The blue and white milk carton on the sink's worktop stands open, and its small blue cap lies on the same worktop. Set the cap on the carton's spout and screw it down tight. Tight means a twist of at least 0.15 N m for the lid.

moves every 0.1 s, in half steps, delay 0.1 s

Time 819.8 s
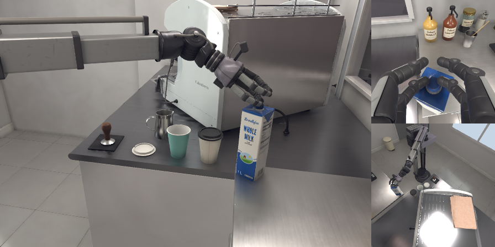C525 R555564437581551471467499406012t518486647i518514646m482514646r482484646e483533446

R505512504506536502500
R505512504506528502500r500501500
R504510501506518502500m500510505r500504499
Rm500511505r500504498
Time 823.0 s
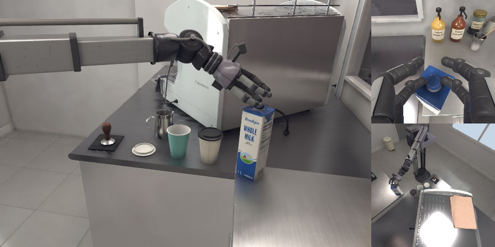C525 R554564437585550484481500402026t518479647i518521647m482522647r482479646e479533438

Rt500505500i500495500m500495500r500504500
Rt500501500i500499500m500499500r500502500
Rt500506497i500491496m500490496r500510496
Rt500513494i500482492m500480491r500520491
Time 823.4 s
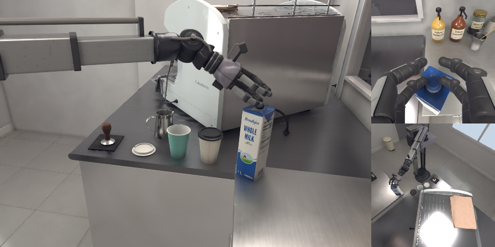C525 R554564437585551484481500402017t518484647i518517647m482518647r482482647e479533438

Rt500517492i500476488m500473487r500527487
R500502500t500514494i500481490m500474487r500526487
Rt500507497i500490495m500478490r500521490
Rt500499501i500500501m500488496r500512496
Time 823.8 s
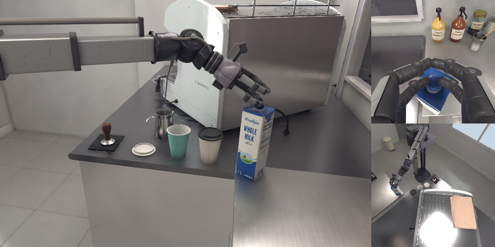C525 R554564437585550484481500402000t518493642i518504641m482515645r482486645e479533438

Rt500492503i500509504m500498500r500502500
hold
Rt500494502i500509504m500500501r500500501
hold
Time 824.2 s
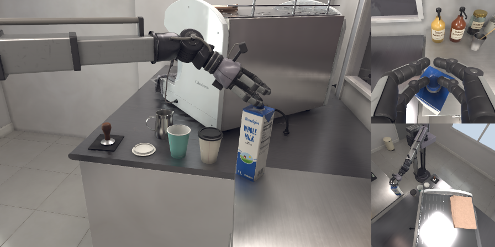C525 R554564437585550484481500402007t518487645i518510644m482515646r482486646e479533438

R504506501501500503500t500499501r500500501
R506510500501500504500r500500501
Rt500501500i500499500m500499501
R506510500501502503500t500501500
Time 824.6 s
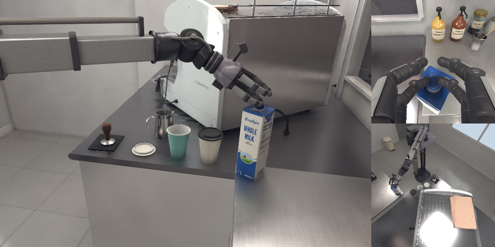C525 R554564437584551484481500402014t518484646i518515647m482515646r482486646e480533438

hold
hold
R506510502501508503500
R506510502501514503500i500501500
R508510503501524503500
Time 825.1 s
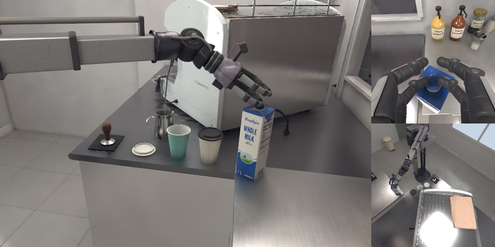C525 R554564437584552482480500402012t518485646i518514646m482515647r482485646e480533439

R508510503501530503500
R508510503501530503500
R506510500502524501500r500499502
Rm500498500
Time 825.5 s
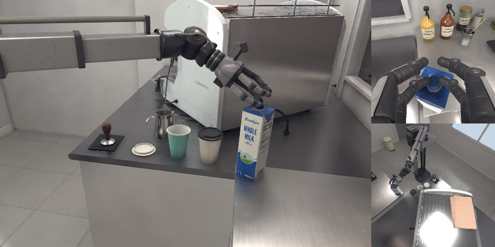C525 R554564437580552469464499407013t518485646i518515647m482516647r482486646e483533447

R506510500502508501500
Rr500498503
Rm500497500
R506510500502502501500
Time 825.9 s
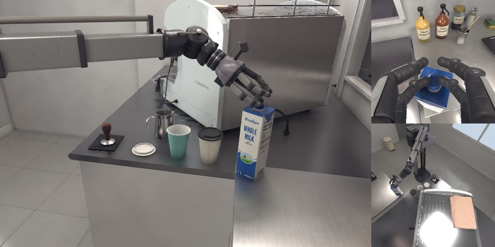C525 R554564437578552465459500409013t518485646i518515647m482516647r482486646e484533449

R504508499500498500500m500497499
R503504499501492498500
R503502499501492498500m500497499r500497502
R503500499499494497500r500497502
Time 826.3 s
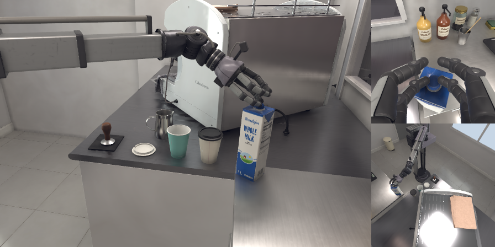C525 R554564437579551467462500408013t518485646i518515647m482515647r482486647e483533448

R503496499499496497500m500497499
R501492498498500495500
R500484500497500490500
R497478501496498488500t500497500i500502500m500502500r500497500
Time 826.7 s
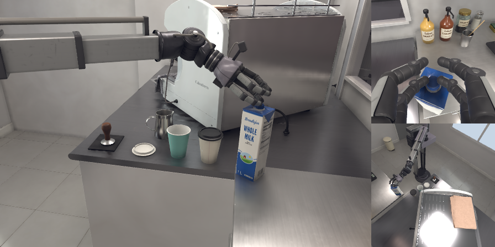C525 R554563437582549469465500406013t518485646i518515647m482513647r482484648e481533446

R486472497494494485500t500492500i500508500m500510500r500493498
R474468491495492484500t500487500i500513500m500515500r500488498
R450470481495490484500t500484500i500517500m500518500r500485499
R428472471496488486500t500483500i500518500m500519500r500483500
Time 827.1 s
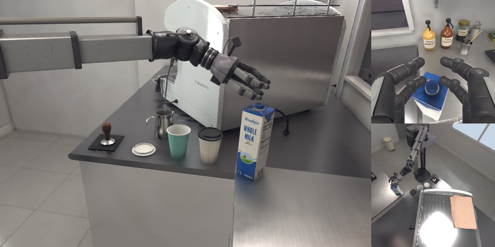C525 R552558436587540471468500405028t518477647i518522647m482521646r482478647e475533444

R413480464497488490500t500483500i500518500m500519500r500482500
R412488461498490493500t500483500i500518500m500518500r500482500
R415494464499490496500t500483500i500518500m500518500r500482500
R415498464499492497500t500483500i500518500m500518500r500482500
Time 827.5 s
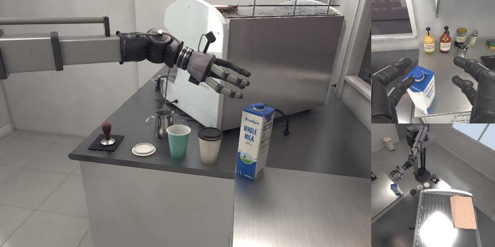C525 R535553430592533477476500403073t518455647i518544647m482544647r482456647e456533434

R428498469498494499500t500482500i500518500m500518500r500482500
R445500477500494500500t500482499i500518499m500518499r500482499
R470502488t500491500i500513499m500513499r500487499
Rt500494500m500507500
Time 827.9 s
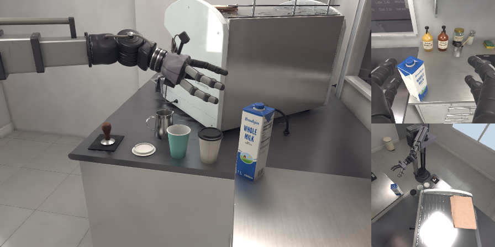C525 R520553423593532482481500402120t518431647i518567647m482567647r482433647e440533425

hold
Rt500499500
hold
hold
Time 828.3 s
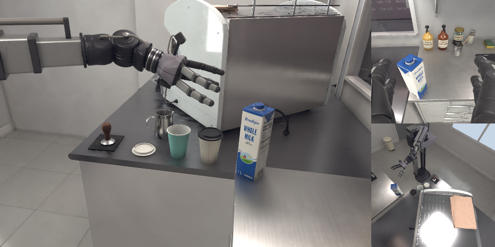C525 R519553423593532483482500402126t518425647i518574646m482575647r482426646e439533424

hold
hold
hold
hold
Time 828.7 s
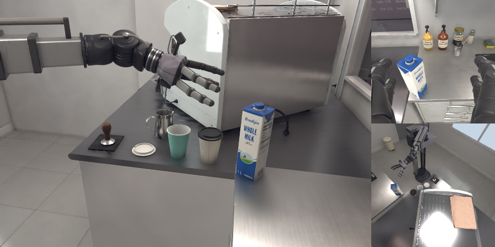C525 R519553422593532483482500402126t518426647i518574646m482574647r482426646e439533424

hold
hold
hold
hold
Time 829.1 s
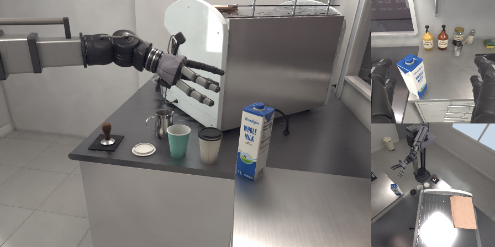C525 R519553422593532483482500402126t518426647i518574646m482574647r482426646e439533424

done
